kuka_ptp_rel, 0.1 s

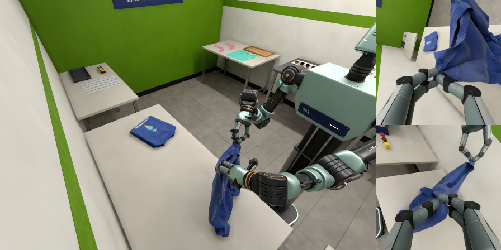R joints 11 8 137 38 -99 35, 495 -132 1278, 59 52 -62, 81 -32 49, 0, tips 0 -5 142, 12 7 144, -12 8 144. L joints 62 -8 50 46 -96 -48, 686 -22 1306, 7 -78 -63, -36 57 -74, 0, tips 0 4 141, 12 -8 145, -12 -6 144. Torso joints 930. Base. Camera 985 258 1895, -35 -66 -67, -88 47 0

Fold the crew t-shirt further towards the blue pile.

R: PTP_REL {A1 -1.18, A2 -0.92, A3 -0.79, A4 -2.64, A5 0.88, A6 -0.81}
L: PTP_REL {A1 0.61, A2 -0.41, A3 -3.19, A4 -0.78, A5 1.86, A6 -1.32}
